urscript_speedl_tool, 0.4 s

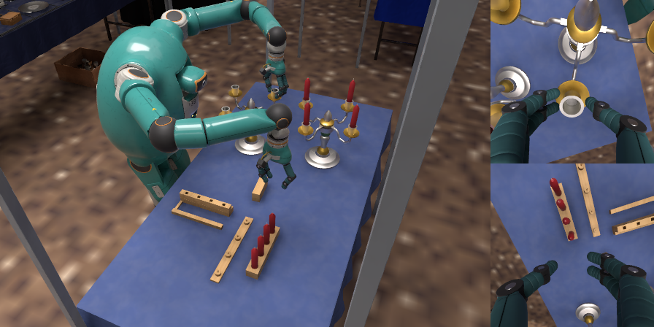R 80 872 915, 0 100 0, -79 0 61, 43, tips 0 -31 145, 12 30 147, -12 30 146. L 106 898 1467, -1 100 -2, -65 1 76, 37, tips 0 28 145, 12 -26 147, -12 -26 146. Base. Camera 1883, -1 66 75, 100 2 0

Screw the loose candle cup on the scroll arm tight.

speedl(in_tool([0.000, 0.000, 0.000, 0.00, 0.00, 0.00]), a=5) # right
rq_move(166) # right
set_thumb([0.000, 0.000, 0.000]) # right
set_index([0.000, 0.000, 0.000]) # right
set_middle([0.000, 0.000, 0.000]) # right
speedl(in_tool([0.002, -0.002, -0.001, 0.01, 0.00, -1.72]), a=5) # left
rq_move(179) # left
set_thumb([0.000, 0.000, 0.000]) # left
set_index([0.000, 0.000, 0.000]) # left
set_middle([0.000, 0.000, 0.000]) # left
set_base([0.000, 0.000, 0.000])
